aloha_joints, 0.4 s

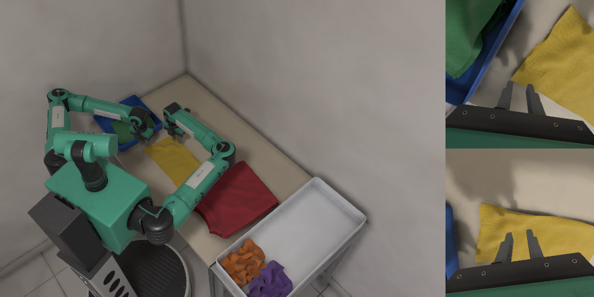R joints 88 6 -95 81 -92 84 74, 584 86 81, 0 1 -100, 4 -100 -1, 26. L joints 86 52 -96 121 -97 83 -105, 485 220 61, 0 0 -100, 11 -99 0, 26. Torso joints 600. Base. Camera -299 -758 1543, 52 33 -79, 54 -84 0
[1.500, 0.913, -1.683, 2.103, -1.694, 1.446, -1.835, 0.24, 1.537, 0.099, -1.651, 1.422, -1.598, 1.474, 1.290, 0.24, 0.600, 0.000, 0.000, 0.000]

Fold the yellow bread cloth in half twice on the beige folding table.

[1.528, 0.916, -1.696, 2.119, -1.676, 1.445, -1.542, 0.24, 1.561, 0.248, -1.645, 1.663, -1.587, 1.490, 1.090, 0.24, 0.592, 0.000, 0.000, 0.000]
